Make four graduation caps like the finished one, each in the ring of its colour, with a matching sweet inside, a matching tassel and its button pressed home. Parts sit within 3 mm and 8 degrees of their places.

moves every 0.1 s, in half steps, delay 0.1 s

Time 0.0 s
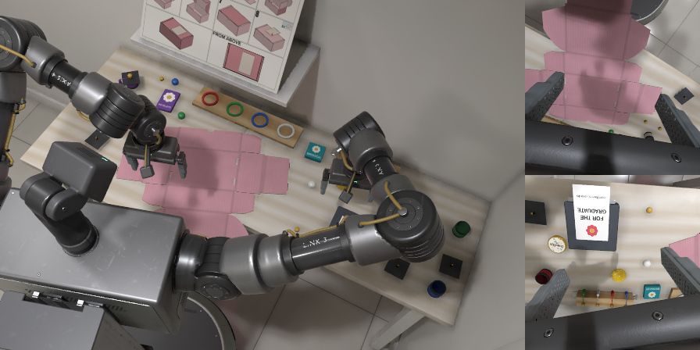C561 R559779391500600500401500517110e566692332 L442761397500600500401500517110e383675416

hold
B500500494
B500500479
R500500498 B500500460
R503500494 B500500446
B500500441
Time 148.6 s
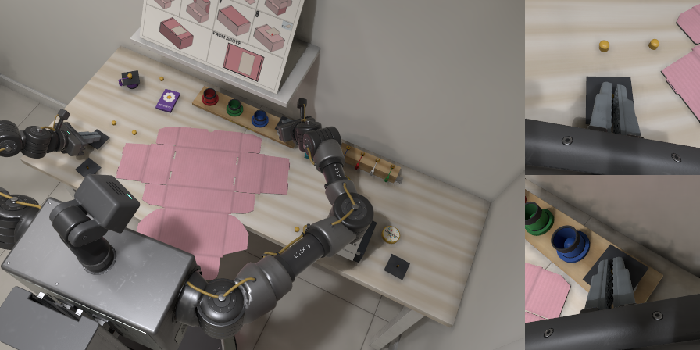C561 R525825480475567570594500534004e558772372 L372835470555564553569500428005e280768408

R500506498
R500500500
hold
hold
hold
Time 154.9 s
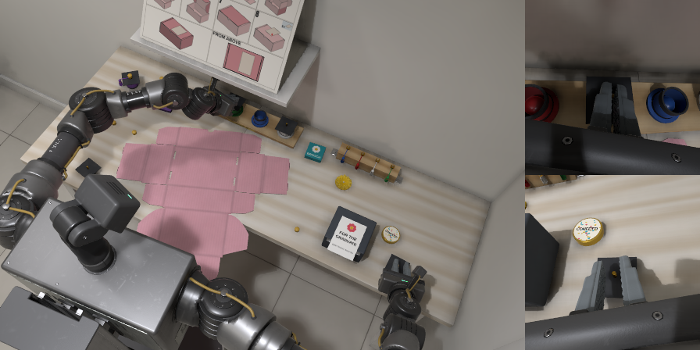C561 R604830364525557578595500469018e562758261 L483823502548564560578500438005e386777453

L500508500
L500508500
L500506500
L500506500
L500506500
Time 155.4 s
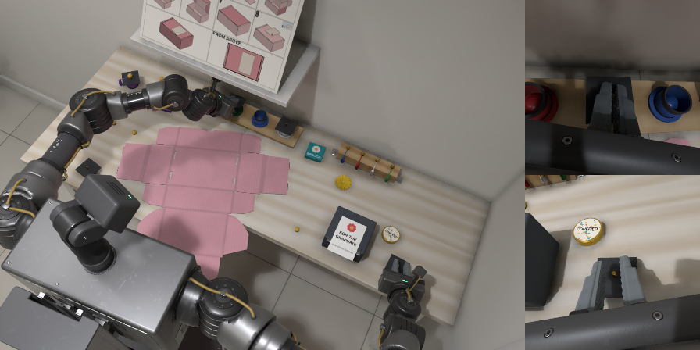C561 R604830364525557578595500469018e562758261 L483824502548564560578500438005e386778453

L500508500
L500506500
L500500500
hold
hold
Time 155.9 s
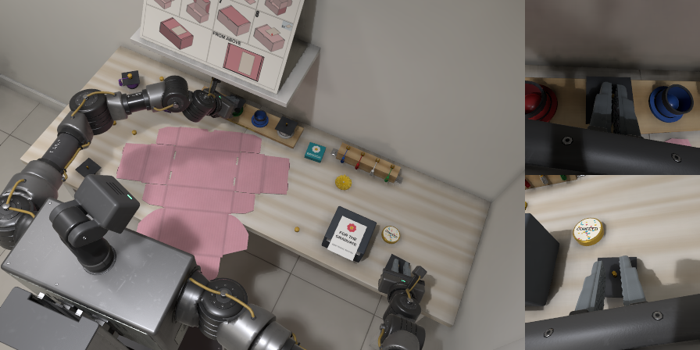C561 R604830364525557578595500469018e562758261 L484825502548564560578500438005e387778453

hold
hold
hold
L500500500500500500514
hold
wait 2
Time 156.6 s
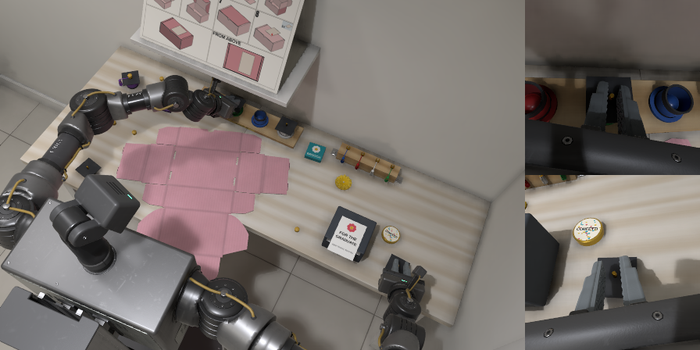C561 R604830364525557578595500469018e562758261 L484825502548564560578500438019e387778453

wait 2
R500502500 L498490498
R500504502 L493480495
R499508504 L478472488
R499510506 L461474480502502500500
R499508506 L437482476502506500500
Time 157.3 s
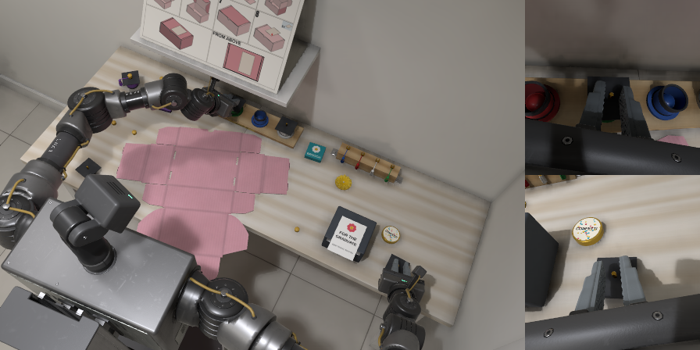C561 R605831365525557578595500469018e563758262 L482822500548564560578500438019e385777453

R499504504 L419494474500508500500
L409500474500510500500
L408500472500510500500
L408498470500510500500
L410498470500510500500
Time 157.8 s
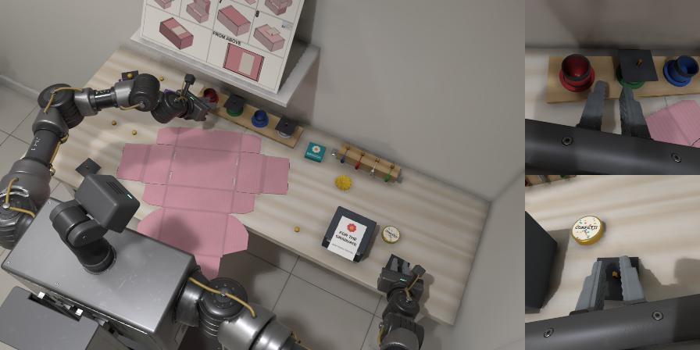C561 R604832365525557578595500469018e563759263 L462820494552563557574500433019e363777456

L408500470500510500500
L406502470500512500500
L409502466498510500500
L413500463498510498500
L414500459500510498500
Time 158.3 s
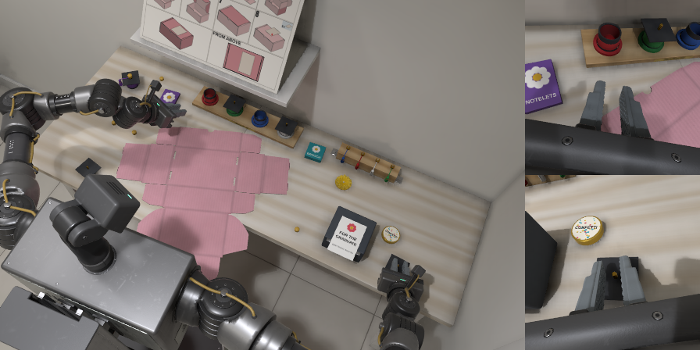C561 R604832365525557578595500469018e563759263 L437819485557563552567500426019e331778451

L413502457500510500500
L415500457500510500500
L417500456500510500500
L417500456500510498500
L417500456500510498500
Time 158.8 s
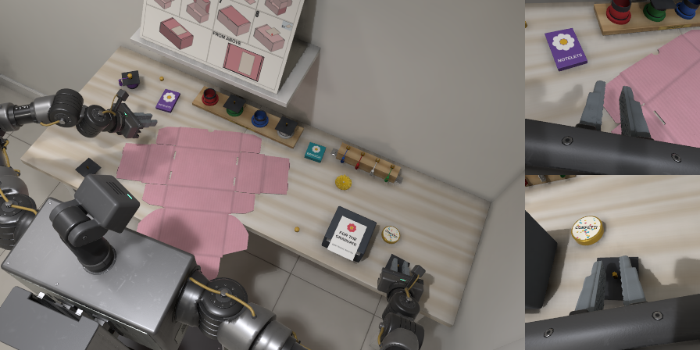C561 R604832365525557578595500469018e563759263 L417819475561562548561500421019e311777441

L417498454500510498500
L420496452500510500500
L420498450500510500500
L420500450500510500500
L423504446500510500500
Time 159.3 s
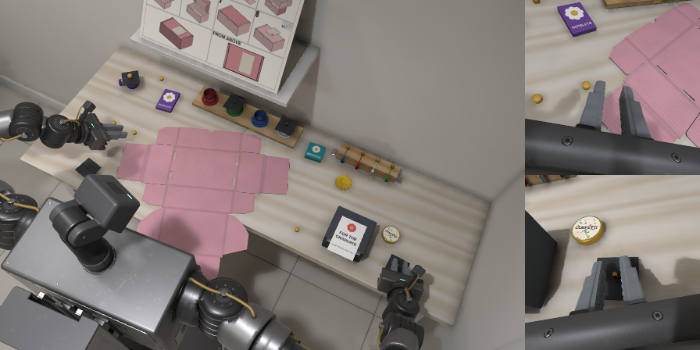C561 R604832365525557578595500469018e563759263 L396819463566562543555500416019e289772421

L425510445500510500500
L427524445500510500500
L433534446498510500500
L442540450498508498500
L453542456500506498500e483478452
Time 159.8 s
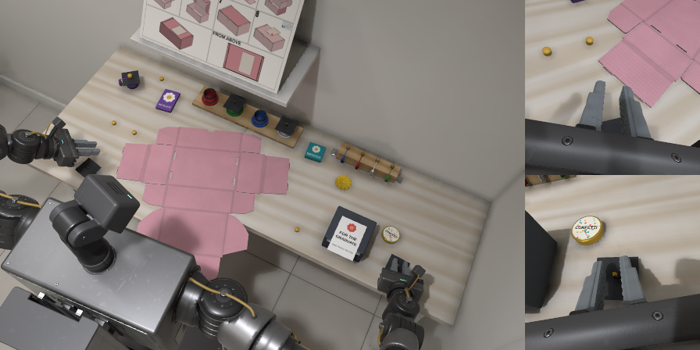C561 R604832365525557578595500469018e563759263 L375824448569562537546500411019e274758395

L469532470500504500500
L481520480
L492512488
L497504495500502500500
L500500500
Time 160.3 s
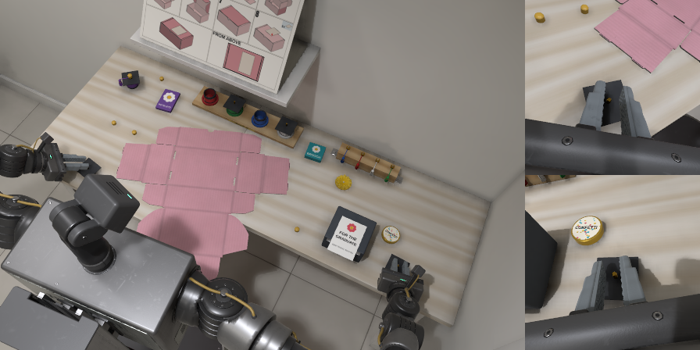C561 R604832365525557578595500469018e563759263 L370830442571562535544500410019e272756391

hold
hold
L500502500
R500502500 L500504500
R498504500 L500506502
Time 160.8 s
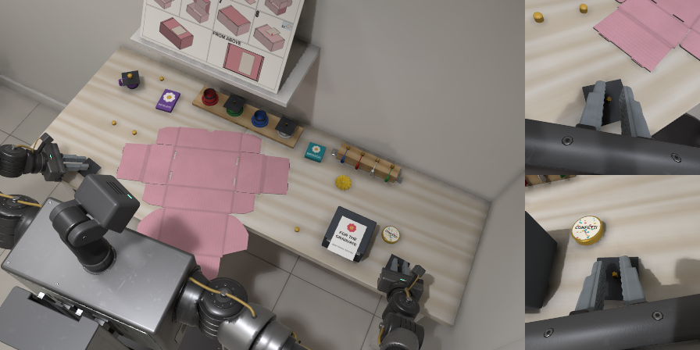C561 R604833365525557578595500469018e563759263 L369830442571562534544500410019e272756391

R498504502 L502508502
R498506502 L504510503
R500506500 L502512500
R500506500 L502512500
R500506500 L500512500
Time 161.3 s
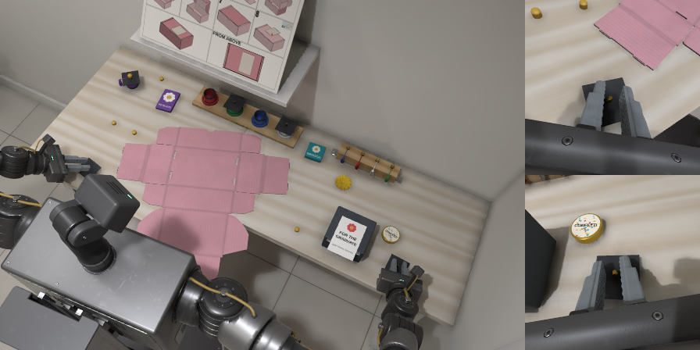C561 R604834366525557578595500469018e564759264 L370833442571562534544500410019e273758392

R500506500 L500512500
R500506500 L500512500
L500508500
R500502500 L500506500
hold
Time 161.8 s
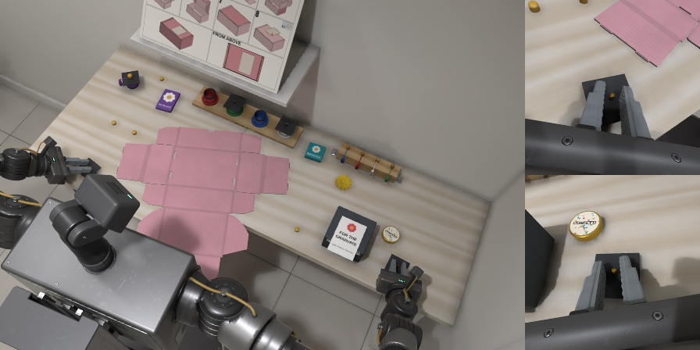C561 R604835366525557578595500469018e564759264 L370835442571562535544500410019e273759394

hold
hold
R500500500500500500493 L500500500500500500493
hold
hold
R500500500500500500496 L500500500500500500496
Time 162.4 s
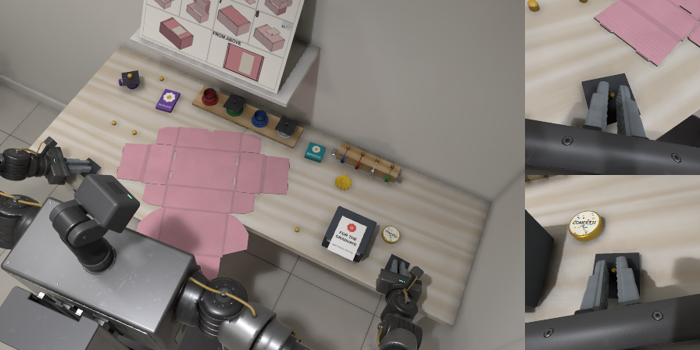C561 R604835366525557578595500469011e564759265 L370836442571562534544500410012e273759394

hold
R500500500500500500497 L498498500500500500497
hold
L500500500
hold
hold
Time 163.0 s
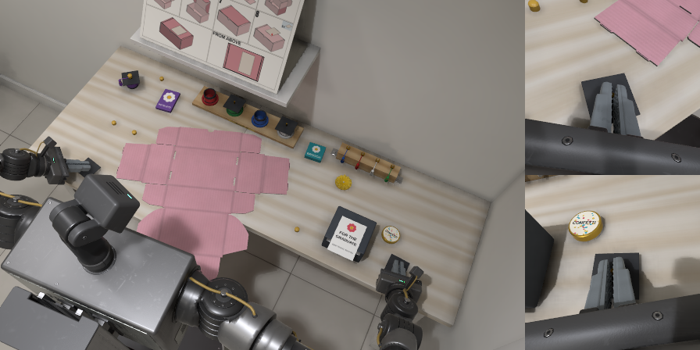C561 R604835366525557578595500469005e564759265 L370836442571562534544500410005e273759394

hold
R498490500
R498480500
R498460498
R498442500
R496428511
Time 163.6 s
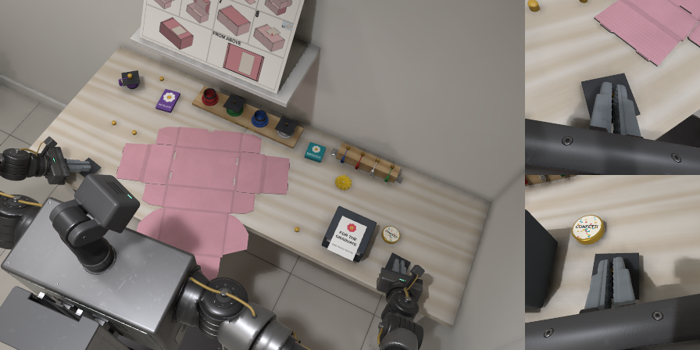C561 R604830365525557578595500469005e562757261 L370836442571562534544500410005e273759394

R492426529
R489440555
R485458577
R481472588500498500500
R477476589
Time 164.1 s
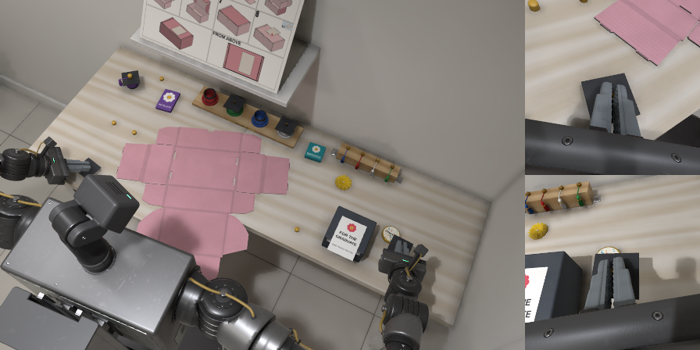C561 R601815378525557578595500470005e566757268 L370836442571562535544500410005e273759394

R473480588
R469484588
R463490587500498500500
R459494584
R453500576
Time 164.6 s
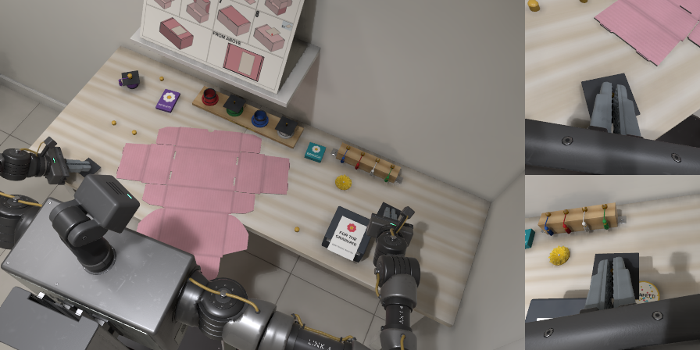C561 R595811398524557578596500471005e573761282 L370836442571562535544500410005e273759394

R445502573
R440504568500498500500
R436504567e512510576
R435506563e510508575
R431508562
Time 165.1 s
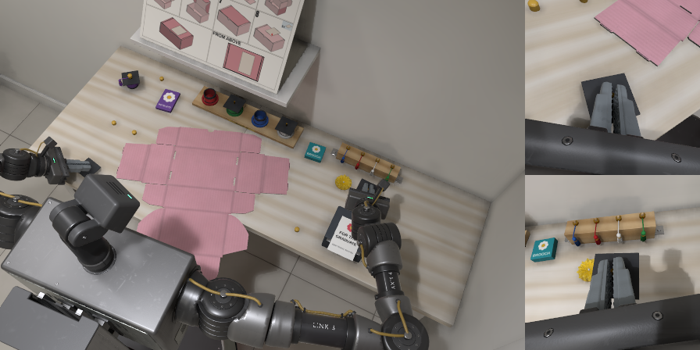C561 R581812417523557579596501472005e577766300 L370836442571562535544500410005e273759394

R429508564500498500500
R429504564
R429506564
R429508562500498500500
R429508562
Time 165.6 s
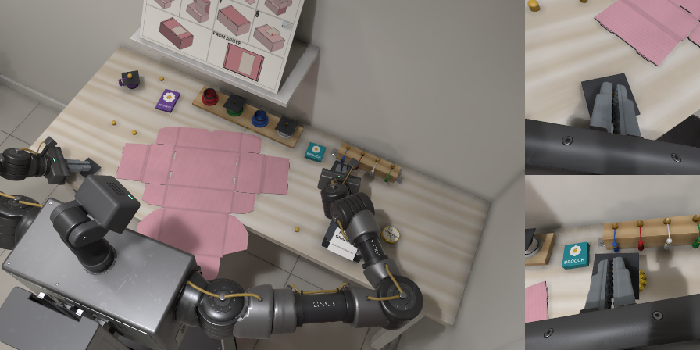C561 R563813433522557579596500473005e578768322 L370836442571562535544500410005e273759394

R429508562
R429506562
R429508560e470500592
R429506560500498500500
R429506560
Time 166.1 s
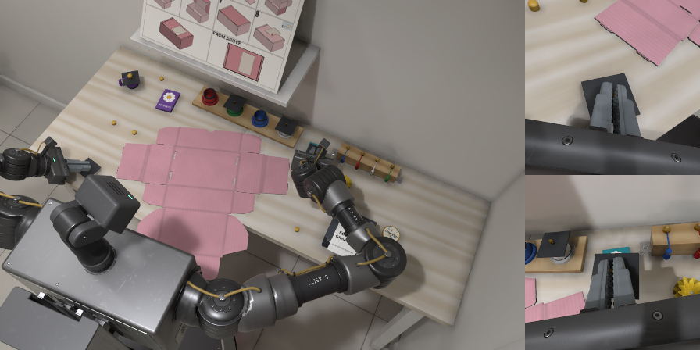C561 R543816451521557579596500473005e571770350 L370836442571562535544500410005e273759394

R431506562
R431504562
R431502562
R431502560500498498500
R431502562
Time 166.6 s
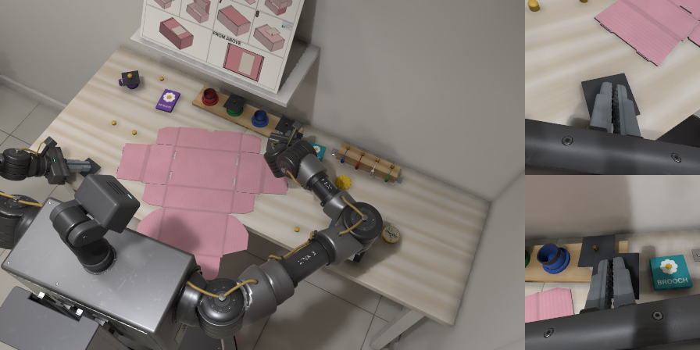C561 R527817465521558579597501474005e561772368 L370836442571562534544500410005e273759394

R431504564
R435506565e437498565
R439510566
R448514561
R461518556
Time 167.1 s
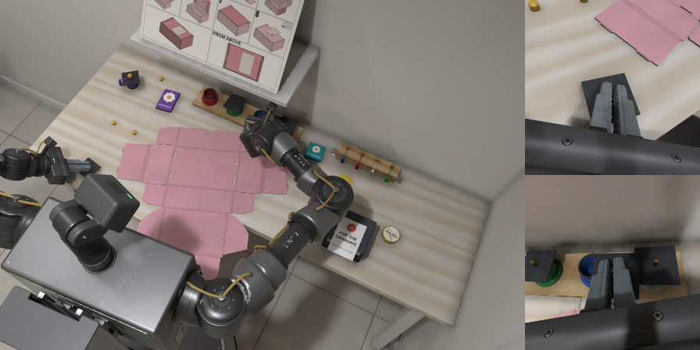C561 R510818482521557579597500475005e545772385 L370836442571562535544500410005e273759394

R478518541
R491514525
R500508510
hold
hold
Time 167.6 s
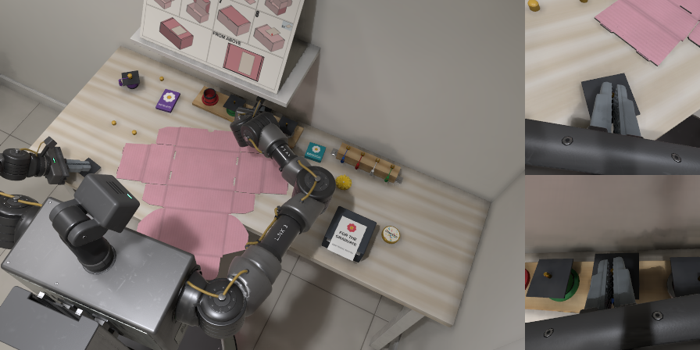C561 R504822491521557579597500475005e537774391 L370836442571562534544500410005e273759394

hold
R500500500
hold
R500500498
hold
R501502496
R500504498
R500506500
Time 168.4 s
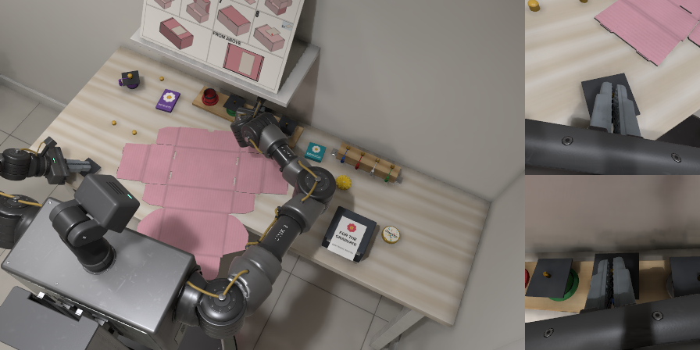C561 R505822491520557579597500475005e537774391 L370836442571562534544500410005e273759394

R500508500
R500508500
R500508498
R500508498
R500508500
